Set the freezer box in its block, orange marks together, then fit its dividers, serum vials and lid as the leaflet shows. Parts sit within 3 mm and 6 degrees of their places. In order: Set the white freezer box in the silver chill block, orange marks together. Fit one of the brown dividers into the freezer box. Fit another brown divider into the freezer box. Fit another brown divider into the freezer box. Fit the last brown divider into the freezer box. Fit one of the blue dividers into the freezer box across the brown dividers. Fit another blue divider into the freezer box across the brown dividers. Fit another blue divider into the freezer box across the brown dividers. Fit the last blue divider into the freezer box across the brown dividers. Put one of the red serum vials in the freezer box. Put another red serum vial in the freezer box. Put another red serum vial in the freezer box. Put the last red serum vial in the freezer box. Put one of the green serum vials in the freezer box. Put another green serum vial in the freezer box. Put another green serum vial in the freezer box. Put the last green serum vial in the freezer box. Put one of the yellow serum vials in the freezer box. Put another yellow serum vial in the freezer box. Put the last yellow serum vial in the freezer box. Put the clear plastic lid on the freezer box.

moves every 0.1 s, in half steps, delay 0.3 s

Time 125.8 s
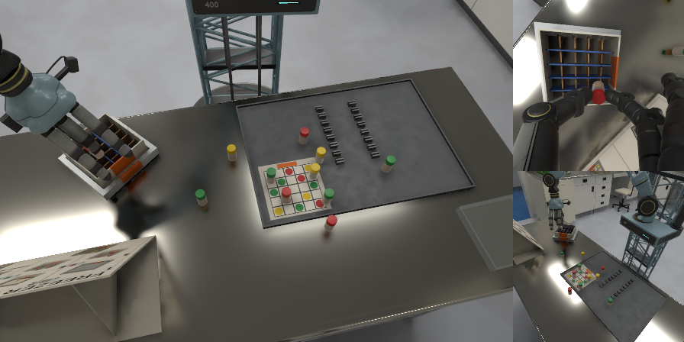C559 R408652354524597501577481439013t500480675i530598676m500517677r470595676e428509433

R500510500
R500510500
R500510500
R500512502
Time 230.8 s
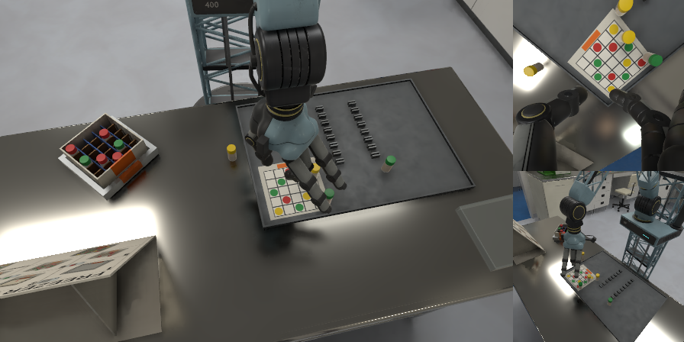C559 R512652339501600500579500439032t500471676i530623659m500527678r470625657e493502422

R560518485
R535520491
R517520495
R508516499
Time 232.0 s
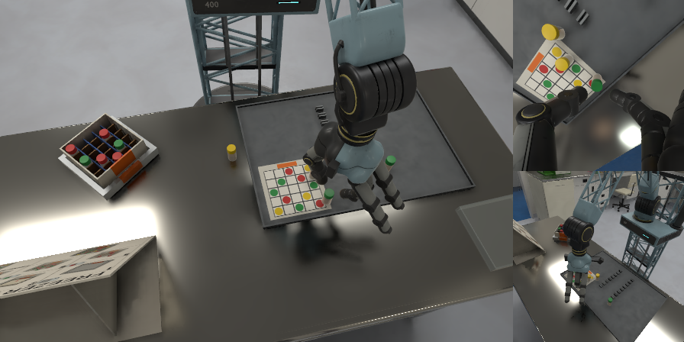C559 R537661333501600500579500439032t500471676i530623659m500527678r470625657e507512413

R498516502
R500506500
Rt500502500i500502498m500498500
Rt500505500m500494500
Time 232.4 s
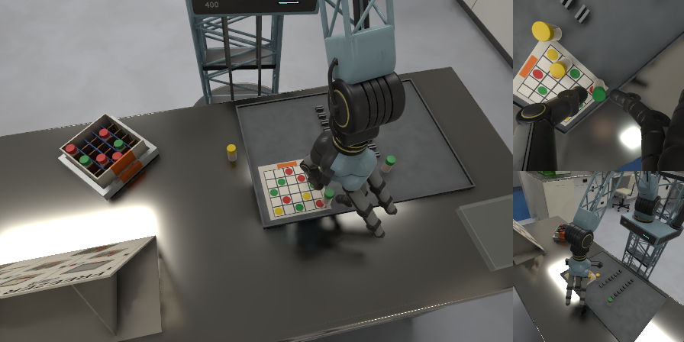C559 R536667333501600500579500439032t500471676i530623659m500527678r470625657e508515409

hold
Rt500505500m500494500
Rt500505500m500495500
Rt500503499m500496498
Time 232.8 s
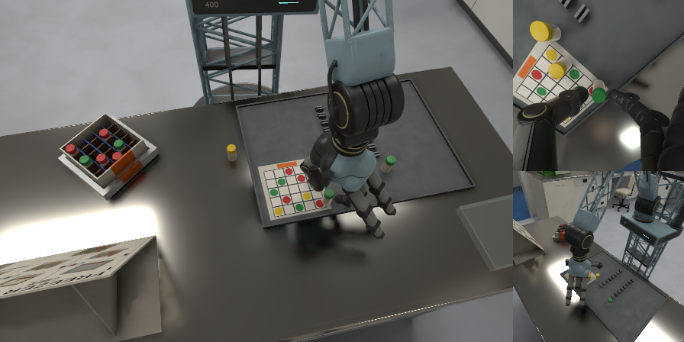C559 R536668333501600500579500439026t500474676i530622660m500524678r470625657e508515409

Rt500510496i500501499m500484494r500495504
Rt500517493i500497503m500474488r500493506
R500496500t500519492i500493506m500472487r500493506
R500476500i500492506r500492506
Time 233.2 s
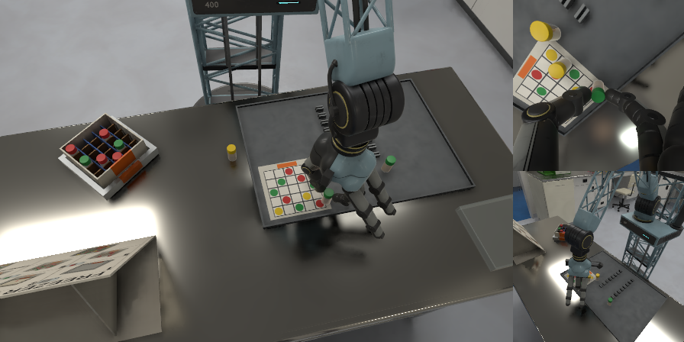C559 R536668333501600500579500439018t500478676i530621660m500519678r470625657e508515409

R500452500i500492506r500492506
R483424509t500517493i500493505r500492506e487460547
R458412519498500500500i500493504m500474488r500492505
R423434528498500498500r500492505
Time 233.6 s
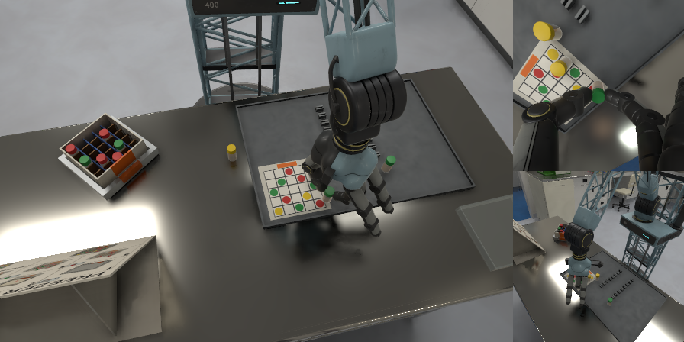C559 R537664333501600500579499439014t500480675i530614666m500517677r470616664e508514410

R392468535497500496500i500496502r500492505
R378492537499500496500i500494504r500492505
R375494542499500496500i500493504r500493504
R375494542497500496500
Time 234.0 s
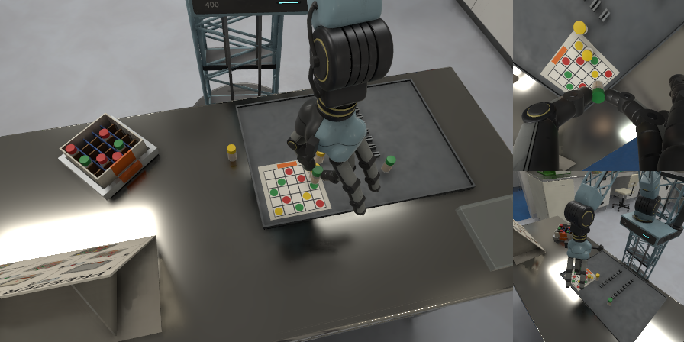C559 R525650338502600498579497439014t500480675i530606671m500517677r470606671e502504421

R375496542497500496500t500516494i500499500
R377498543497500496500i500499500r500498501
R379500545497500496500i500498501
R383500544497500496500
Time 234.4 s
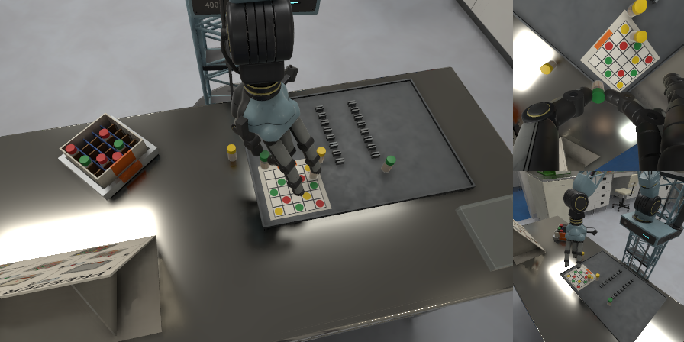C559 R498648346505600496580493440014t500480675i530599675m500517677r470599675e487498429

R387500540497500496500i500497501m500475489r500499500
R383500538497500496500
R374500538497500496500
R370500538499502496500i500499500r500498501
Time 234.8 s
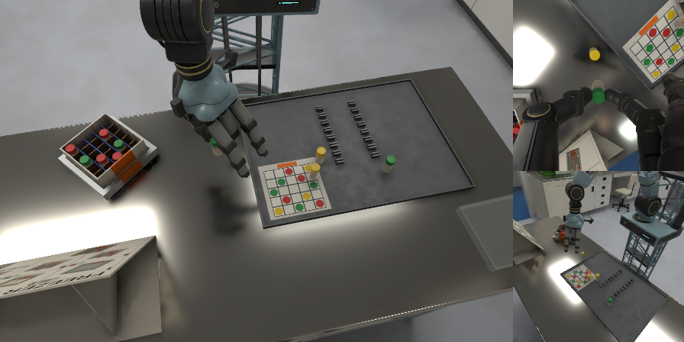C559 R473648355509599493579489440014t500480675i530598675m500517677r470598676e475494437

R372498538499502496500
R375498542497500496500
R379500545495500497500e454504515
R399502538
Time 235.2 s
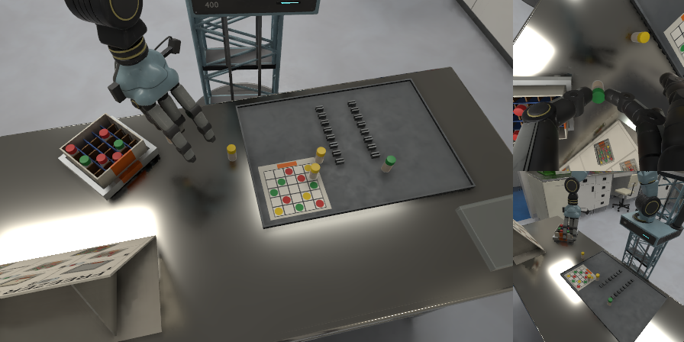C559 R446648363512599491579485440014t500480675i530595676m500517677r470596676e463493441

R423506526500500498500
R446510515
R461512510500500500500
R479512505
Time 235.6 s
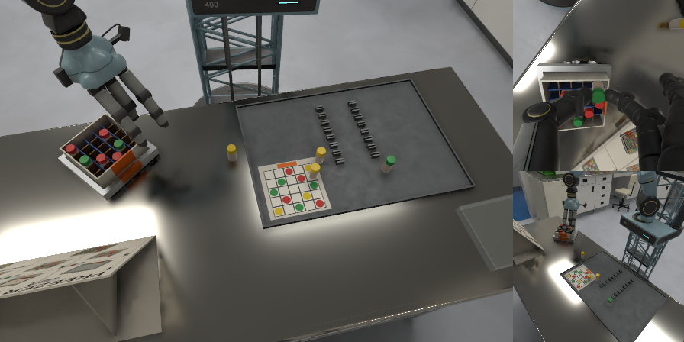C559 R423648371515598489578481441014t500480675i530595676m500517677r470595677e453494445

R492510503
R498506500
hold
R500500500498500500500
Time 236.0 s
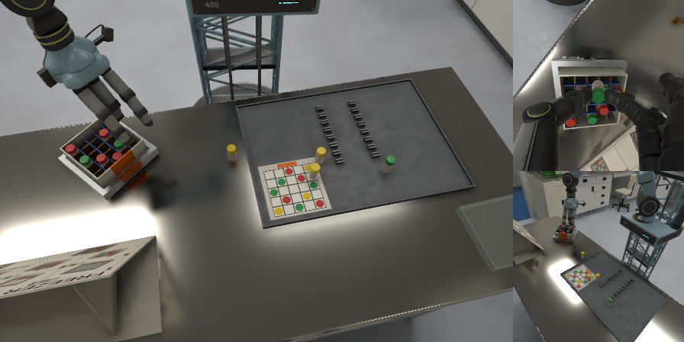C559 R415651373516598489578481441014t500480675i530595676m500517677r470595677e448495444

hold
hold
hold
R502504502
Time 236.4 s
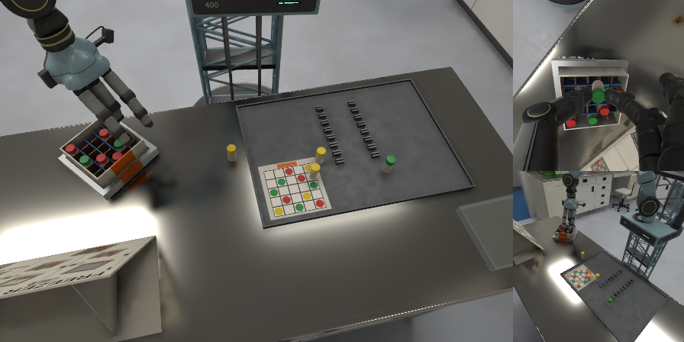C559 R415651373515598488578481441014t500480675i530595676m500517677r470595677e447496443

R502506502500502500500
R502510502
R502510500
R500510500
R500510500
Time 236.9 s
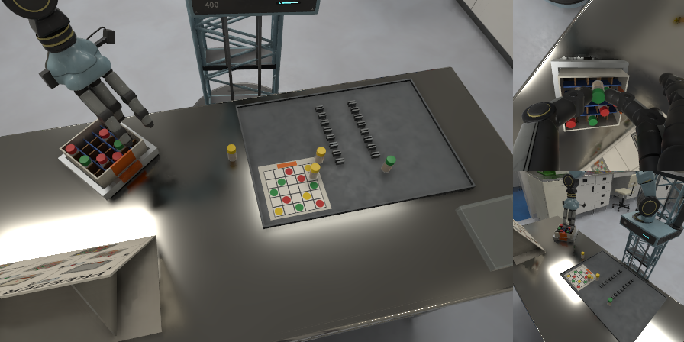C559 R415652373515598488578481440014t500480675i530595676m500517677r470595677e447496443

R502510502
R502510502
R500510502
R498510502
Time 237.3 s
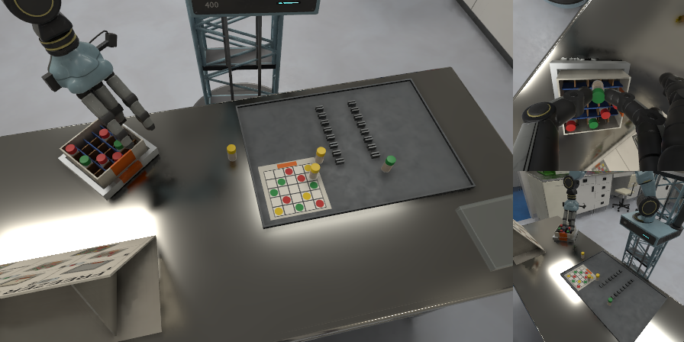C559 R416654373515598488578481440014t500480675i530595676m500517677r470595677e446497442

R496508503
R494508503
R498506500505500505500
R503506495510500511500
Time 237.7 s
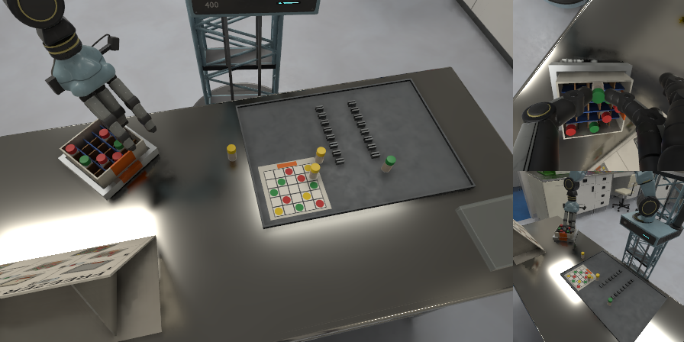C559 R416657374515598488578481440014t500480675i530595676m500517677r470595677e445497441

R509506491510500515500
R511506490511500517500
R507506493510500515500
R505508495
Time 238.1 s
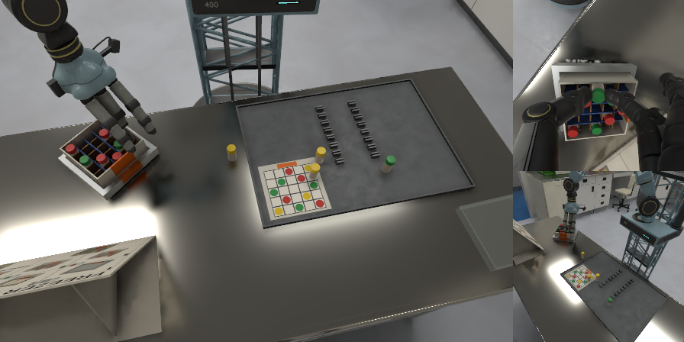C559 R415658374512599491578485440014t500480675i530595676m500517677r470595677e446498439

R502512500
R500512502
R500512500t500515494m500476489
R500510500
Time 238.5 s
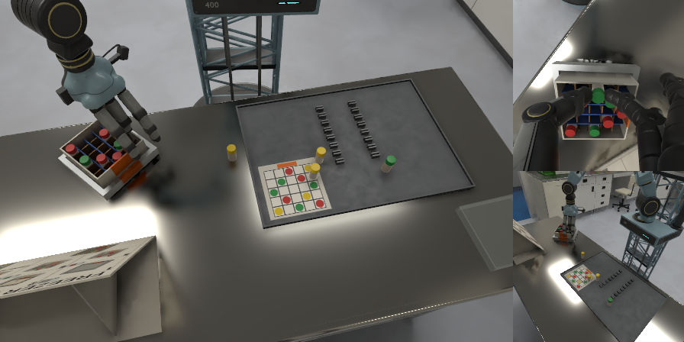C559 R417660372503600497579496439014t500480675i530595676m500517677r470595677e453499433

R500510500
Rm500475489
hold
hold
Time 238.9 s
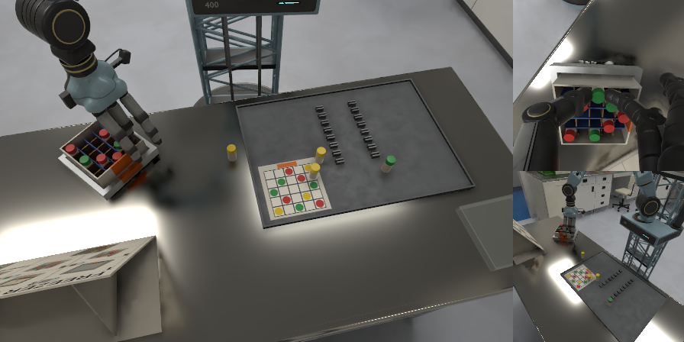C559 R417662372503600498579496439014t500480675i530595676m500517677r470595677e452500432

R499500504
R499500504t500512496m500481493
Rt500504499m500493498
Rt500499500m500500499
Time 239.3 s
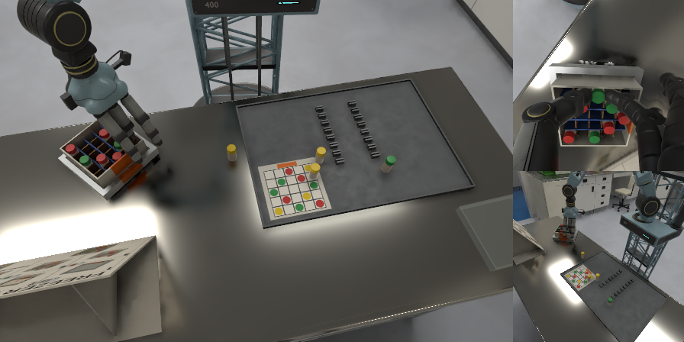C559 R417663372503600497579496439014t500480675i530595676m500517677r470595677e452500431

Rm500500499
Rt500499500m500500499
Rt500499500m500500499
Rt500497500m500502500
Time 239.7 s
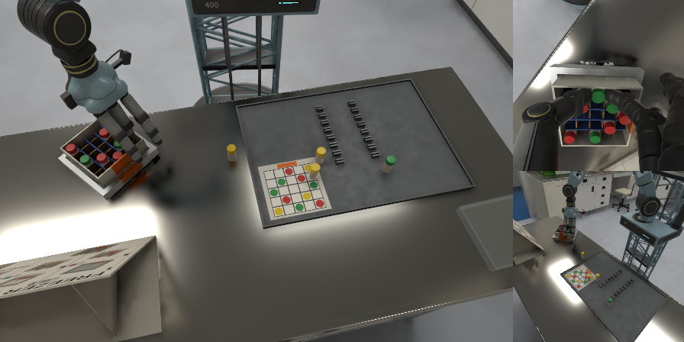C559 R416663373503600497579496439016t500479675i530595676m500519678r470595677e451500431

Rt500495500m500503500
Rm500503500
Rt500496499
R500496502t500497499
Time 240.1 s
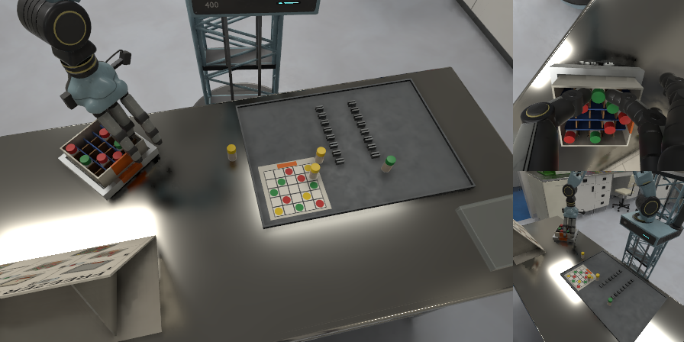C559 R416663373503600497579496439019t500477675i530595676m500520677r470595677e451500431

R498476502t500495500i500514493m500503501r500515492
R502456500t500495501i500517491r500519490
R530438497500504500500t500497501i500517490r500518489
R564436494502510500500t500500501i500516489m500502500r500514490
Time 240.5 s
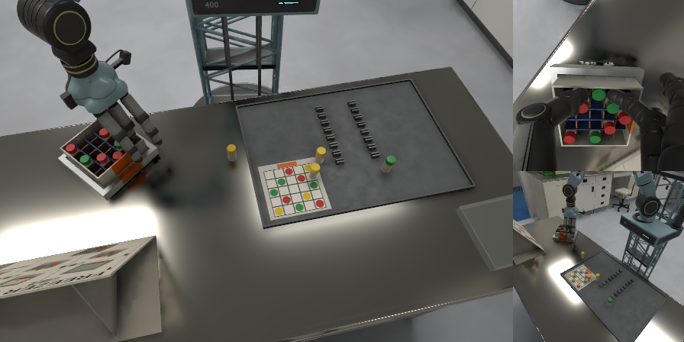C559 R416663373503600497579496439026t500473675i530595676m500523677r470595677e452500432

R597454489502516500500t500502500i500514490r500510492
R617480484502520500500t500502500i500510492r500510492
R625500485502520500500
R629508486502520500500i500502498
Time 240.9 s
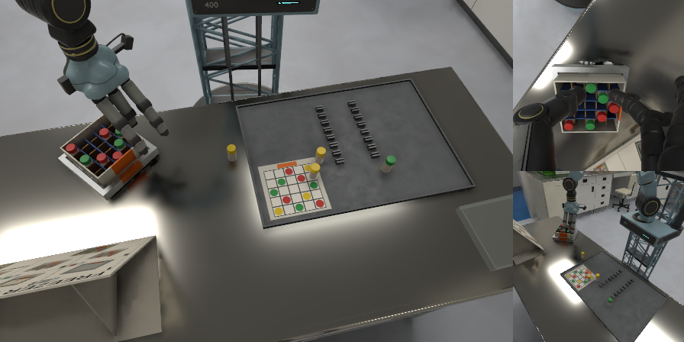C559 R423651372503600497577496436033t500469676i530614665m500526678r470615665e459494440

R632510488500520500500i500504496r500501499
R633510485500520500500
R635506485500520500500i500505496
R635502481500520500500
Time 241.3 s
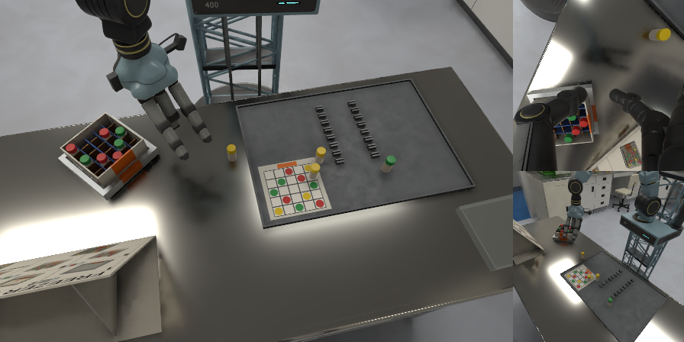C559 R449650370502600498567497425032t500471676i530621660m500527678r470624657e471492442

R631502482500520498500i500503497r500502498e557506491
R625504485502520498500
R625502483502520498500
R626498478500520500500r500503497
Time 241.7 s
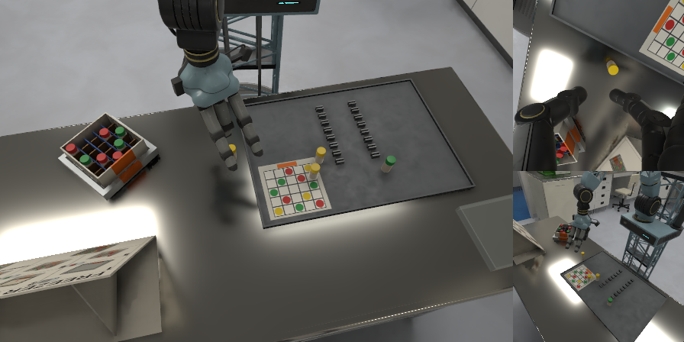C559 R478651366500600498554498416032t500471676i530624658m500527678r470623659e483492441

R629498482500520500500
R629496484500518498500
R627496482500518498500
R625498481500520498500
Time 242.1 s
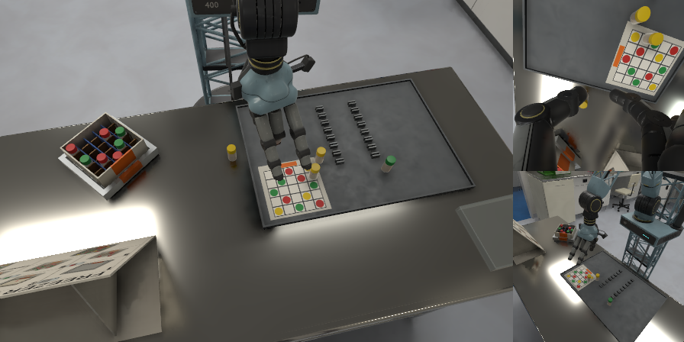C559 R505651363500600499541499409032t500471676i530625657m500527678r470623659e495494438

R628504480500520500500
R628506480502520500500
R628506480500520498500
R625506481500518498500e571532487
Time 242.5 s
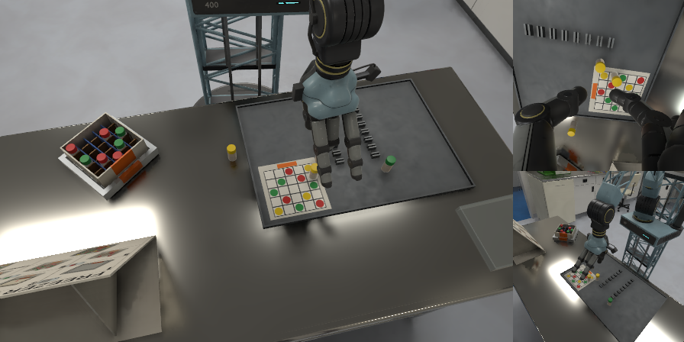C559 R532651359500600499527499404032t500471676i530625657m500527678r470623659e508498436

R607510487500516498500
R584516491500512498500
R554520494500508498500
R532520495
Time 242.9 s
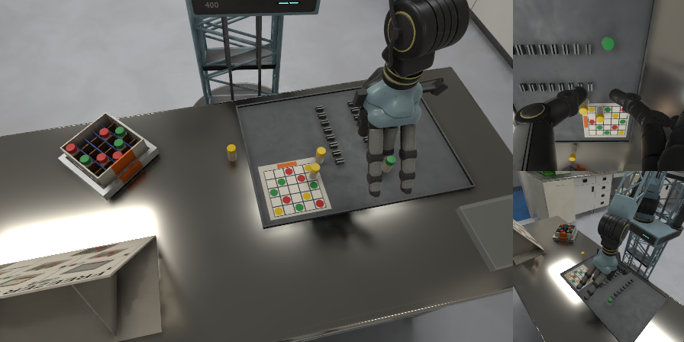C559 R560652355500600500512500401032t500471676i530625657m500527678r470622659e523504432

R516518500500502498500
R506514501
R500508502
hold
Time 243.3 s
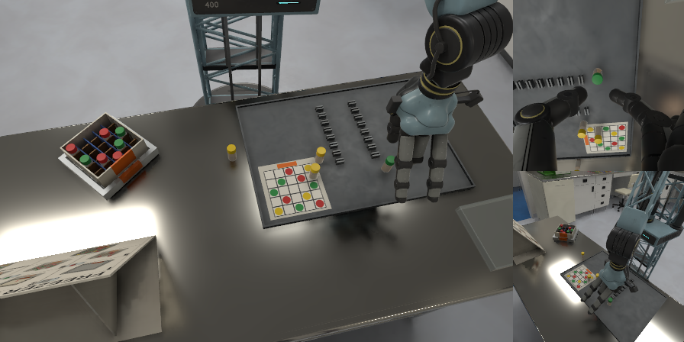C559 R573656353500600500505500400032t500471676i530625657m500527678r470622659e532510429

hold
hold
hold
R500516500
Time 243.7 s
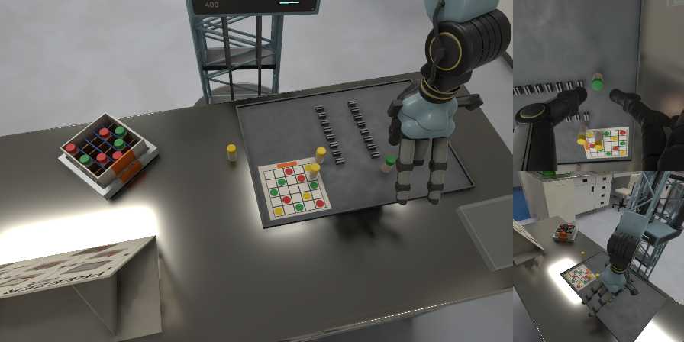C559 R574658354500600500505500400032t500471676i530625657m500527678r470622659e532511429

R500534502498500500500
R500540502
R500534502
R498524500
R496518503
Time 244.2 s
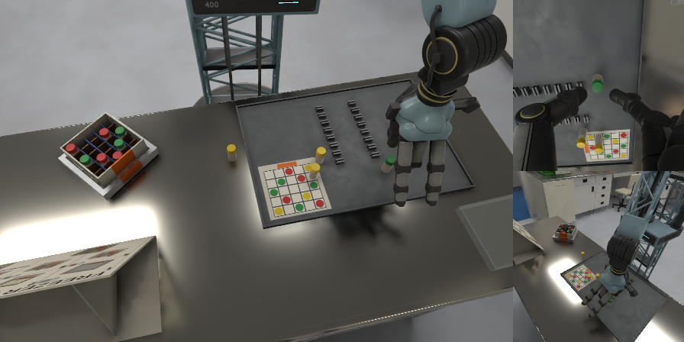C559 R574662354500600500505500400032t500471676i530625657m500527678r470622659e534512427

R498510502
Rt500501500m500499500r500502498
Rt500505500m500495500
Rt500508500
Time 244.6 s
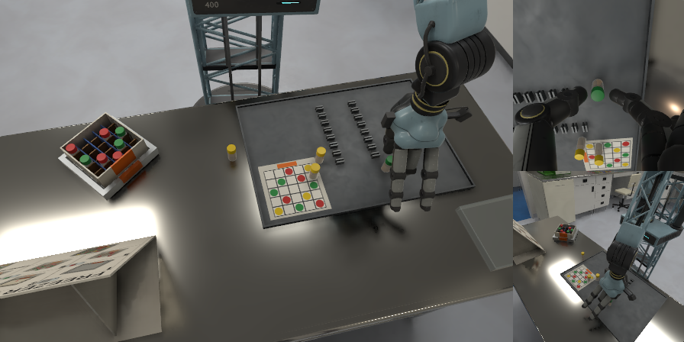C559 R574667354500600500505500400032t500471676i530625657m500527678r470622659e535515425

Rt500504500m500495500
Rt500504500m500495500
Rt500504500m500495500
Rt500503499i500499501m500496498
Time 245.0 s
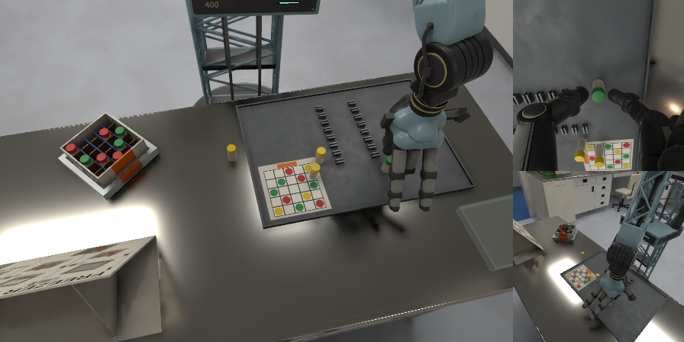C559 R574668354500600499505499400025t500474676i530625657m500523678r470622660e535515425

Rt500512495i500495505m500482492r500500499
R498494500t500521491i500493506m500469484r500496503
R498474500t500522490i500493506m500467483r500493505
R494450499t500522490i500492506m500467483r500494505
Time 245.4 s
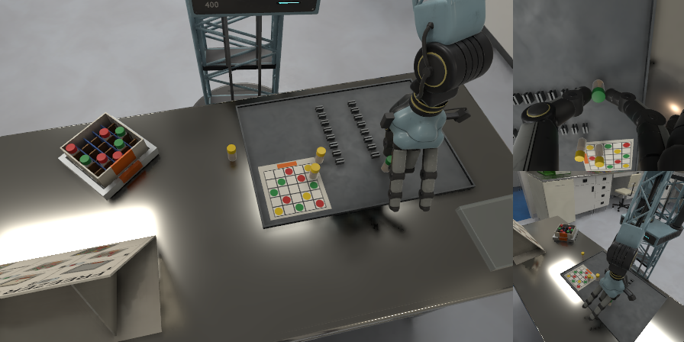C559 R574668354500600499505499400018t500478676i530625657m500519678r470621660e535515425

R476426504500504500500i500492506r500496503
R451416510500506500500t500521491i500492506r500498501
R411438516498510500500i500492505
R383472518496512501500i500492505r500498501
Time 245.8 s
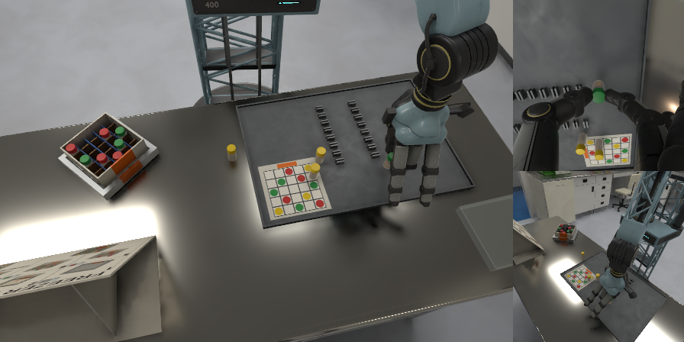C559 R574663354500600499505499400014t500480674i530617663m500518677r470611668e533512427

R369496516496514503500i500493504m500467484r500495503
R369500514498516502500i500492504r500494503
R369500514498516500500
R368498512496516501500t500520491i500494503m500468484r500496502
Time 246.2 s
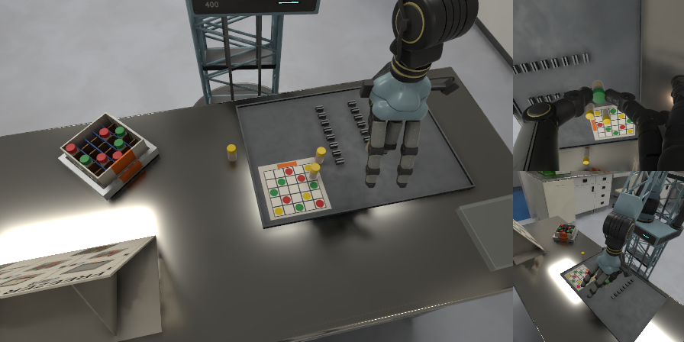C559 R557650357501600497498497400013t500481674i530607670m500518677r470608670e522502436

R368496512496514503500i500494503r500495502
R369492514496514503500
R367492515496516503500t500520492m500469485r500495502
R366494513496516503500r500496502
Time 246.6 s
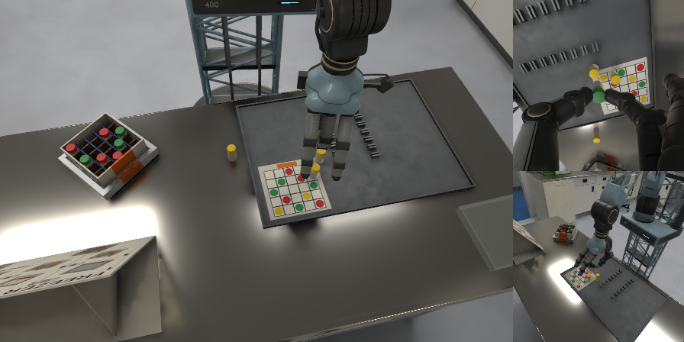C559 R528650359500600495486495401013t500481674i530599674m500517677r470602673e509496440

R370496512496516503500e463490512
R372498512496514503500e467492509
R371498514496514503500
R370500512496516503500t500519492m500470486
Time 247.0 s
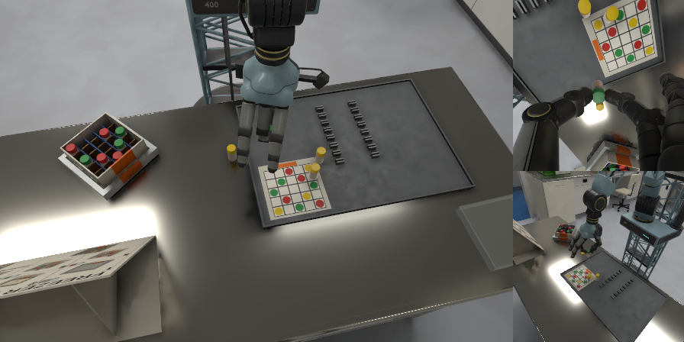C559 R500649362499600492475492403013t500481675i530595676m500517677r470596675e498492444

R370502512496516503500
R370500512497516505500t500518492m500471486
R366498513497516505500
R362496513496514503500m500472487
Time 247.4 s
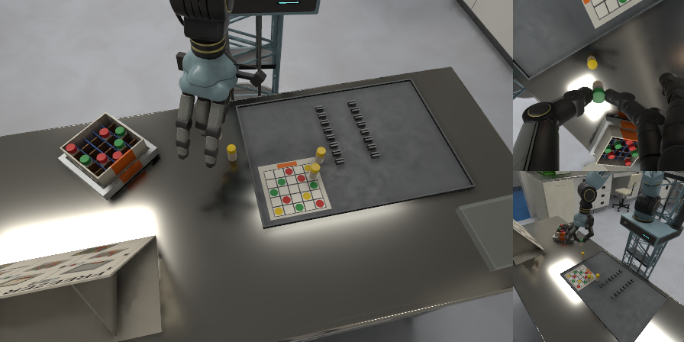C559 R472648364497599489465489407013t500481675i530595676m500518677r470595676e490491445

R360494510496514503500
R358494510497516505500
R364496511497516505500
R373498514497514505500
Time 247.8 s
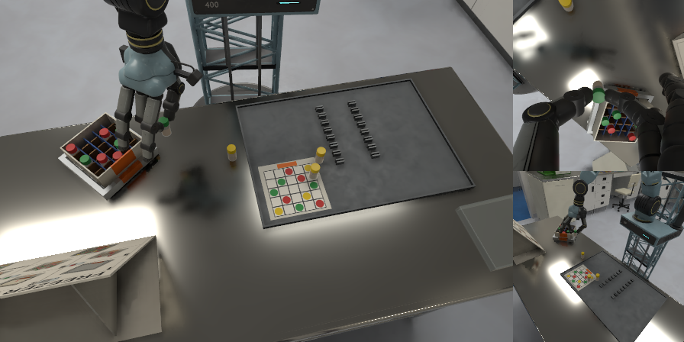C559 R443648367494599487455486412014t500481675i530595676m500518677r470594677e480491443

R393500513496512503500
R419502511496510503500
R444508507498508502500
R464514506498506502500
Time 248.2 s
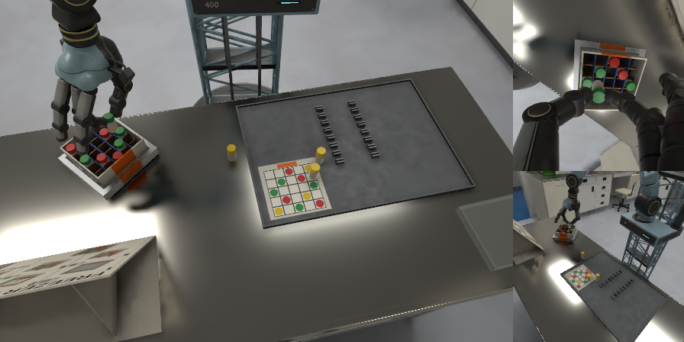C559 R414647369491599485446483418014t500481675i530595676m500518677r470594677e470493439

R480516503
R490514504
R498508502500500502500
hold
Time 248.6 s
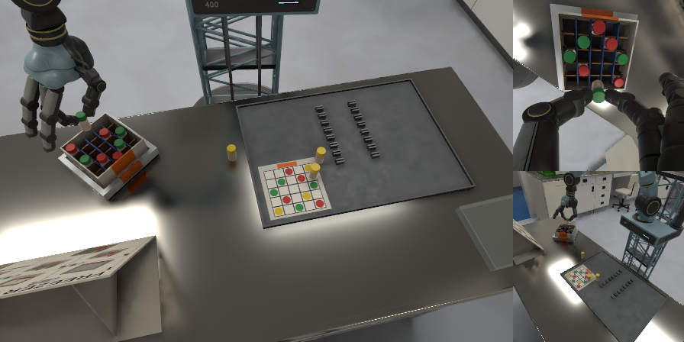C559 R400649371490598485441481422014t500481675i530595676m500518677r470594677e463495436

hold
R500500500
hold
R502504498
